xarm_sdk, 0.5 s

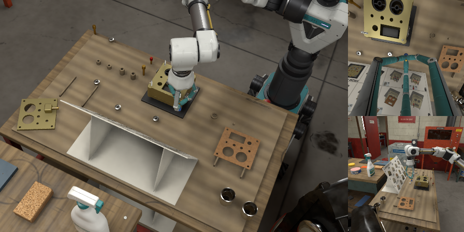R 714 -270 142, -11 -2 -99, 25 97 -5, 2, tips 0 -6 199, 6 3 199, -8 5 199. Base. Camera 1451 65 1250, -51 -24 -83, -51 86 7
arm.set_servo_cartesian([714.2, -270.1, 142.3, -177.4, -6.1, 165.4])
arm.set_gripper_position(9)
arm.move_thumb(0.0, -6.1, 198.9)
arm.move_index(5.7, 3.4, 199.1)
arm.move_middle(-8.0, 4.8, 199.1)
base.move(0.0, 0.0, 0.0)

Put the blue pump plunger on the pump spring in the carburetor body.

arm.set_servo_cartesian([667.5, -373.2, 163.2, -173.6, -11.7, 160.9])
arm.set_gripper_position(0)
arm.move_thumb(0.0, 1.7, 196.6)
arm.move_index(-5.7, -1.8, 194.5)
arm.move_middle(5.0, -2.2, 194.1)
base.move(-0.1, 0.0, 0.0)
